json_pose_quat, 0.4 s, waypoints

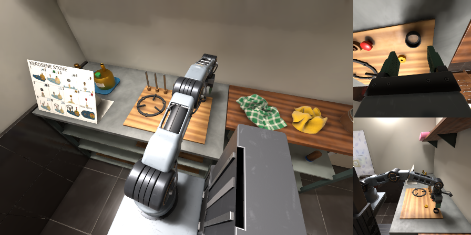R -19 -628 104, 0 0 -100, -100 -4 0, 65. Base. Head -75 52. Camera -41 94 726, 16 -59 -79, -97 -26 0
{"arm": {"position": [-0.019, -0.628, 0.104], "rotation": [0.002, 0.720, -0.694, -0.001], "gripper": 0.065}, "base": [0.000, 0.000, 0.000], "head": [-1.308, 0.909]}

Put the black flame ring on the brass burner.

{"arm": {"position": [-0.021, -0.629, 0.080], "gripper": 0.066}, "head": [-1.306, 0.909]}
